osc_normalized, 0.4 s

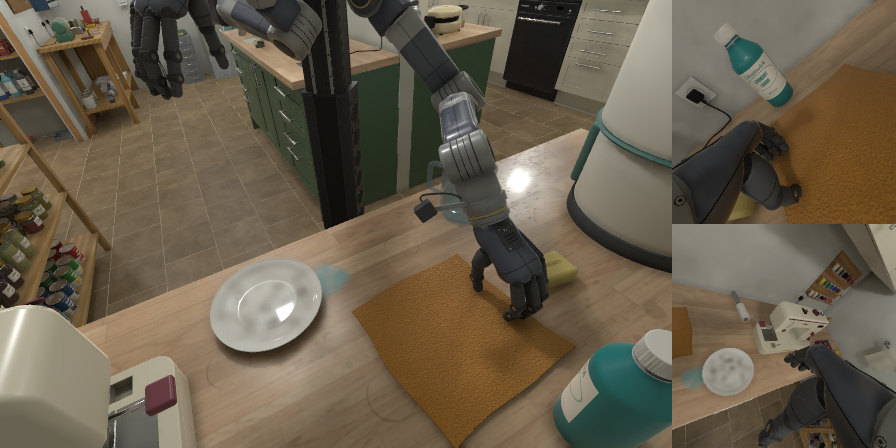R 517 62 366, 0 0 -100, 100 0 0, 96, tips 15 -12 123, 21 106 124, 4 106 125, -13 107 122, -28 104 102. L 536 517 18, 3 2 -100, -68 -73 -3, 50, tips 15 -12 124, 21 -77 126, 4 -78 125, -12 -78 122, -27 -80 109. Camera 917 421 487, -70 -31 -65, -33 94 -10

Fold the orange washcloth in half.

[0.000, 0.000, 0.000, 0.000, 0.000, 0.000, -1.00, 0.000, 0.000, 0.000, 0.000, 0.000, 0.000, 0.000, 0.000, 0.000, 0.000, 0.000, 0.000, 0.000, 0.000, 0.000, 0.000, 0.000, 0.000, 0.000, 0.000, 0.000, 0.16, 0.000, 0.015, 0.000, 0.000, 0.045, 0.001, 0.000, 0.039, 0.000, 0.000, 0.039, 0.000, 0.000, 0.040, 0.000]
